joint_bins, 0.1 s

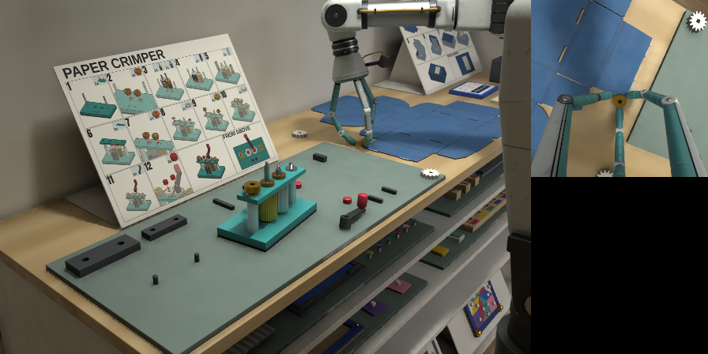R joints 85 54 -85 87 92 -102 -54, 567 -393 17, -27 -2 -96, 4 100 -3, 31, tips 0 -23 199, 19 11 200, -18 11 199. Torso joints 306. Base. Camera -152 692 485, 63 -66 -40, -73 -69 -1

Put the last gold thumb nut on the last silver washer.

128 128 128 128 128 128 128 34 128 129 128 127 128 128 128 128 128 128 128 128 128
